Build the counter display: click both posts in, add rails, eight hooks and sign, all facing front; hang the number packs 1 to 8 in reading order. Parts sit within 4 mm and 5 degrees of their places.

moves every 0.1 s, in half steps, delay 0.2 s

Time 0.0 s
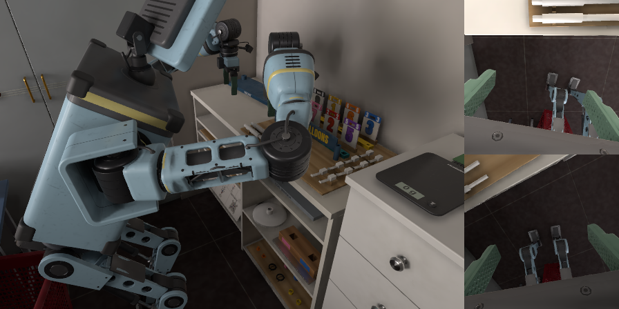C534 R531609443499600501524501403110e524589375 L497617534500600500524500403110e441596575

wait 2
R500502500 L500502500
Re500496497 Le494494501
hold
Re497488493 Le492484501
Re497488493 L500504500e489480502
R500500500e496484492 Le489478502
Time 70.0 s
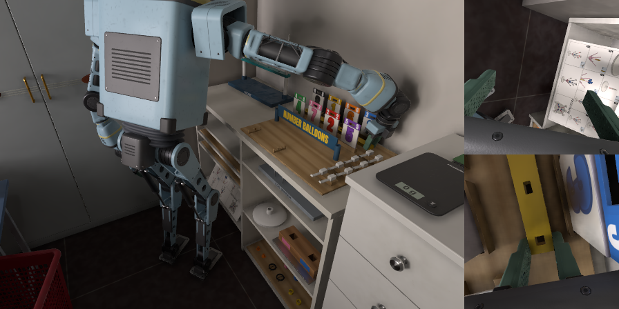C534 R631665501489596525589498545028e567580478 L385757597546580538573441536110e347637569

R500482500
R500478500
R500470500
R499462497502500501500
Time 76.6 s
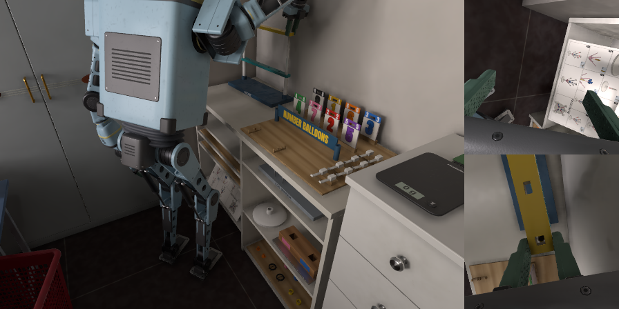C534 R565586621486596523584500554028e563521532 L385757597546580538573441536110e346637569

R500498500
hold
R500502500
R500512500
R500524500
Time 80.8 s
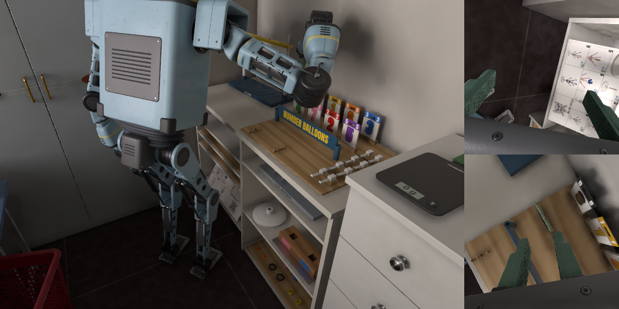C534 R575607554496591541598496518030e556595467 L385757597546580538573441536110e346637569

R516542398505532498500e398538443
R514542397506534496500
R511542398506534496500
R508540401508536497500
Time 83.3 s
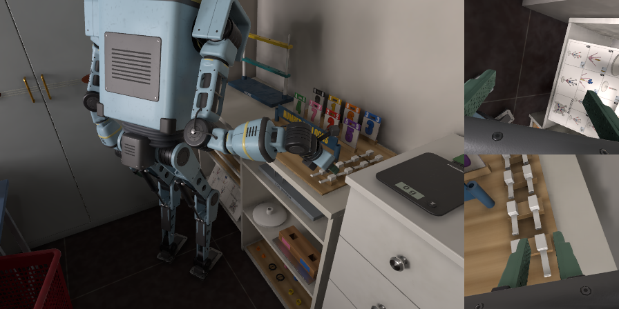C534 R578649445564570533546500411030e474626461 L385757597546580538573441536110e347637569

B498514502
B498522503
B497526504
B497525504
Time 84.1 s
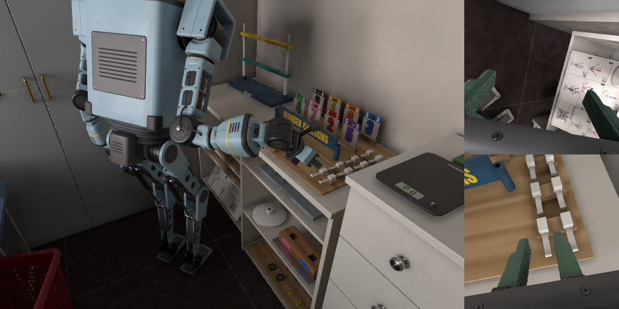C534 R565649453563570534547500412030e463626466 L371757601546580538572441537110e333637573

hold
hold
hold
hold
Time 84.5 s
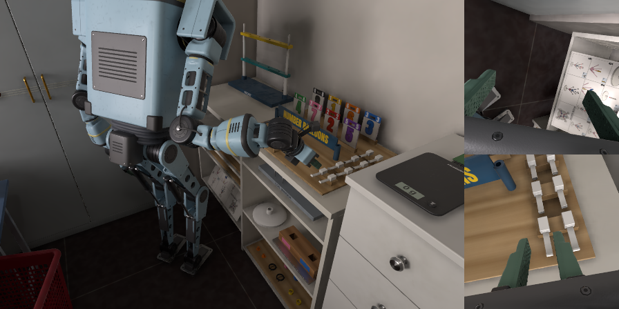C534 R566650453563570534547500412030e462626467 L371757601546580539572441537110e332637574

hold
hold
E489500
E472500
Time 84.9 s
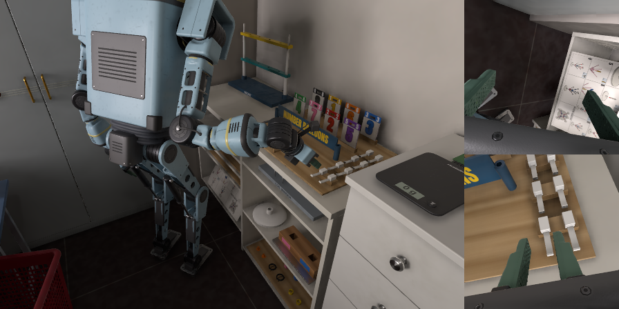C534 R566649453563570534547500412030e462626467 L371757601546580539572441537110e332637574

E459500
E464500
hold
hold
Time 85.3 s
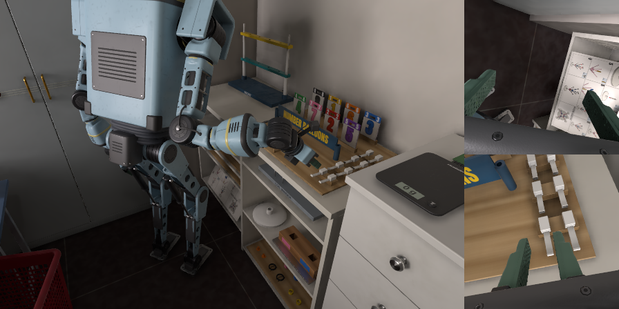C534 R566649453563570534547500412030e462626467 L370757601546580539572441537110e332637574

hold
hold
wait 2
R505506503
R513514507
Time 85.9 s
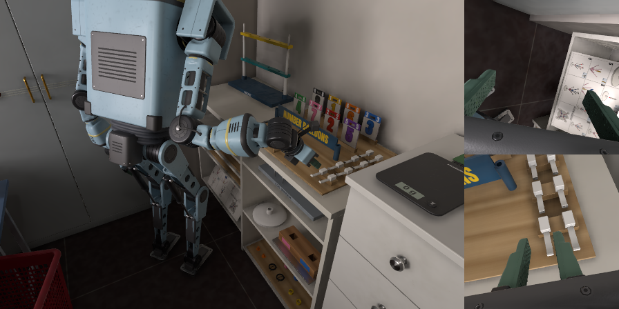C534 R566649453563570534547500412030e462626467 L371757601546580539572441537110e332637574

R518520511
R520522511
R518520511
R514516508
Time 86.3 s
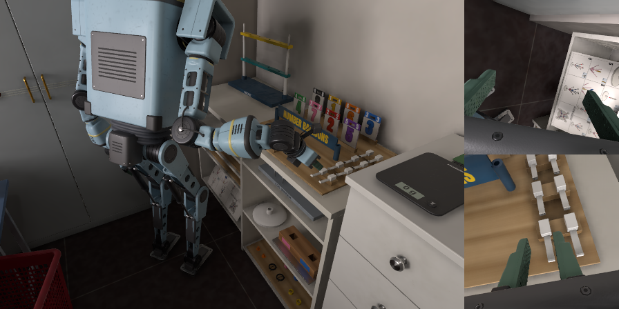C534 R569653455563570534547501412030e464627467 L371757601546580539572441537110e332637574

R509508504
hold
hold
hold
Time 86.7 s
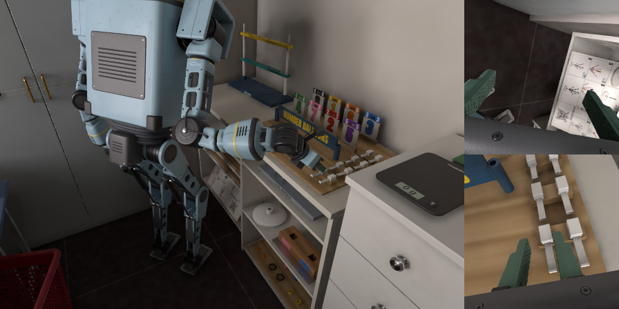C534 R571655456563570534547500412030e466629468 L371757601546580539572441537110e332637574

R510508501501500498500
R518514501501500496500
R520516503
R515514504
R513512505
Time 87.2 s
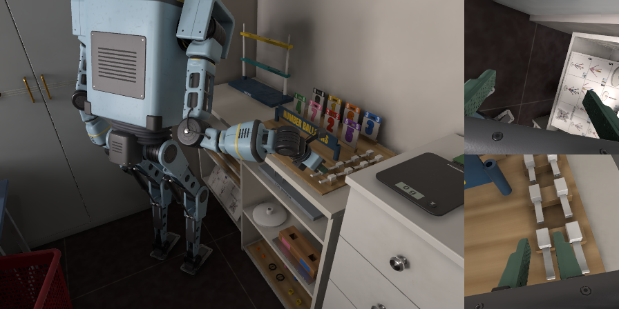C534 R574657456564569534547500412030e468629469 L371757601546580539572441537110e332637574

R509510504
R505506503
hold
hold
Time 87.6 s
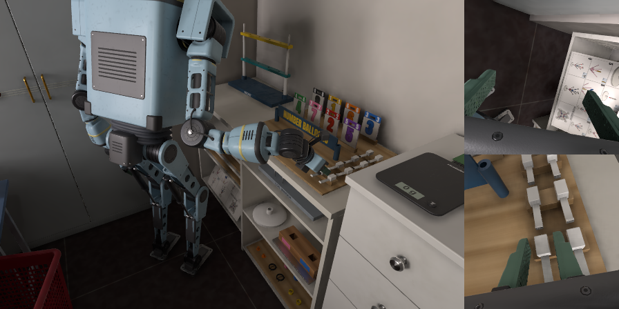C534 R576660457564569534547500412030e470630470 L371757601546580539572441537110e332637574

hold
R498500499500500500470
hold
R500500500
hold
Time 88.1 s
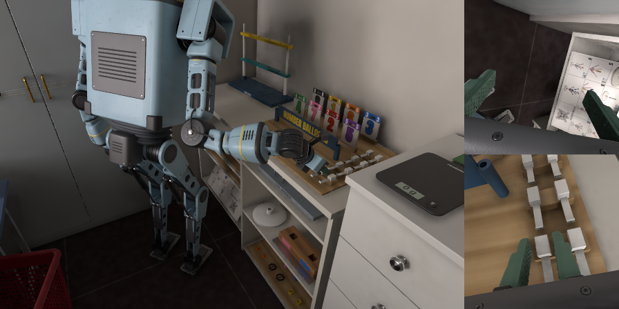C534 R576660457564569534547500412020e470630470 L371757601546580539572441537110e332637574

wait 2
R500498500
R500490500
R500484500
R500480500
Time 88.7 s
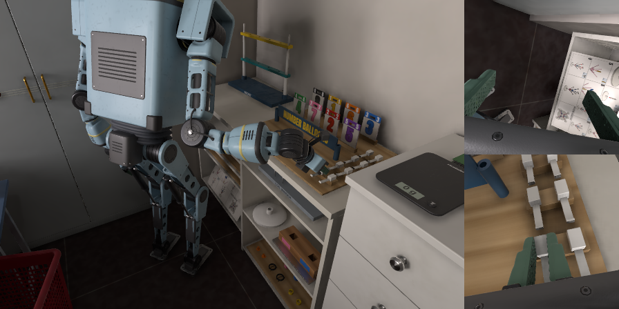C534 R576660457564569534547500412015e470630470 L371757601546580539572441537110e332637574

R500478500
R502474501
R501480498
R501490498
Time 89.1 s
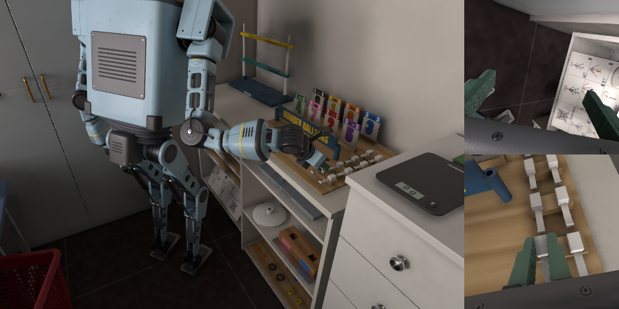C534 R576656458564569534547500412015e470629468 L371757601546580539572441537110e332637574

hold
hold
hold
Re496494493
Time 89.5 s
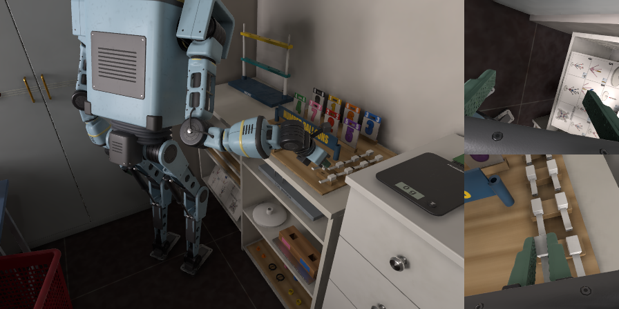C534 R576653457564569534547500412015e470628467 L370757601546580539572441537110e332637574

Re485474471
Re477456453
R499498498e477448446
R499500498501500498500e482448450
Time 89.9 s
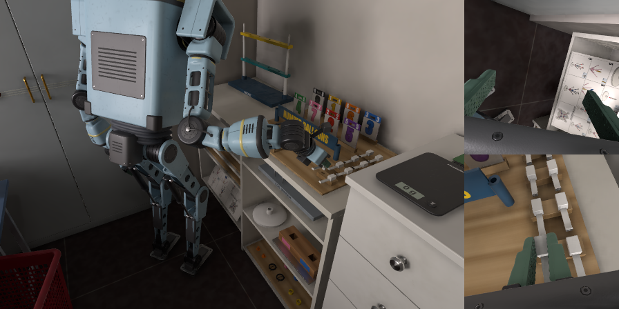C534 R577653458564569534547500412015e469626465 L370757601546580539572441537110e333637574

Re488444451
R501498498e492440452
Re495438455
R498498499e502440459
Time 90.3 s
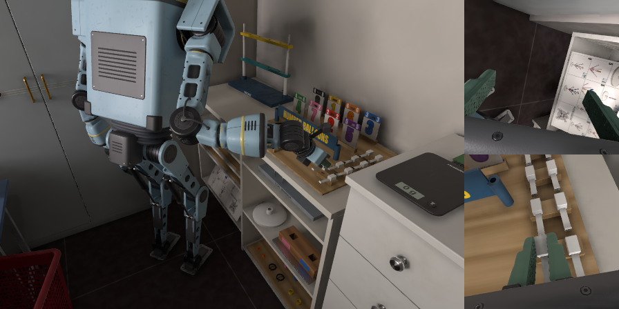C534 R577653457564568534547500412015e465614453 L371757601546580539572441537110e332637574

Re506436460
Re512436464
R501498498e517436467
R501500498498500499500e512454478
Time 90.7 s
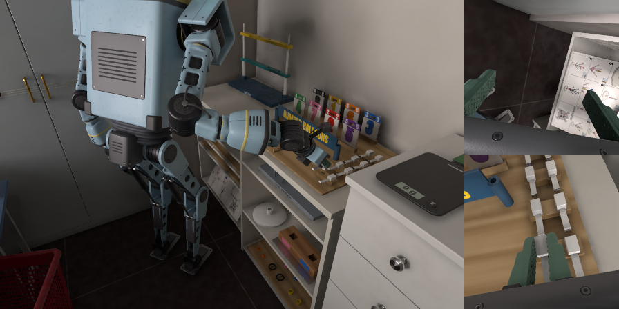C534 R576653458564568534547500412015e465600444 L371757601546580539572441537110e332637573

Re502482492
hold
hold
hold
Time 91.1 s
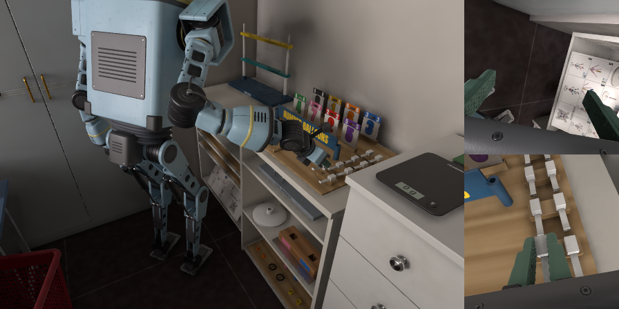C534 R577653458564569534547500412015e467591439 L370757602546580539572441537110e333637574

R501494511504498499500
R504488524511498497500
R508482539516498496500
R510476550519498492500
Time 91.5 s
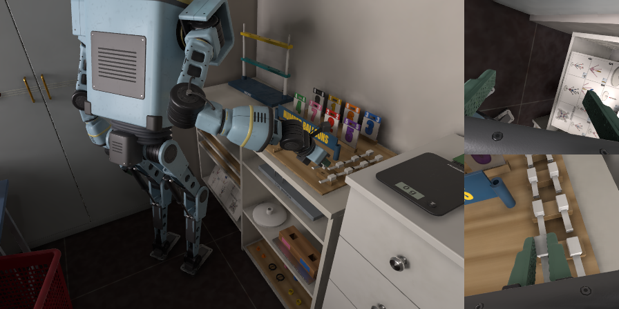C534 R577652459565567536548501412015e467591439 L370757601546580539572441537110e333637574

R512468563523498492500
R512462573530496489500
R512454582534496488500
R511448585534496488500
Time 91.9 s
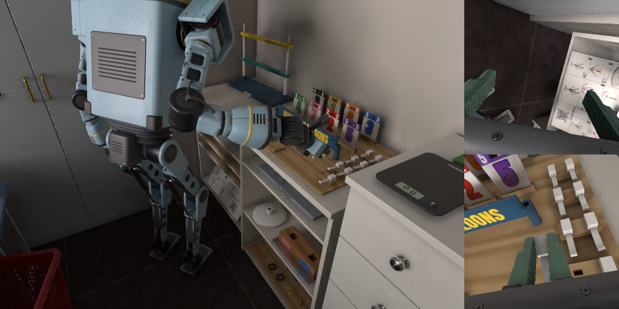C534 R579645473568555549550515415015e466597442 L371757601546580539572441537110e333637574

R508444587534498488500e495546528
R504442588537500487500e492548531
R500444589537502487500e490542530
R497450590536506489500e490540530
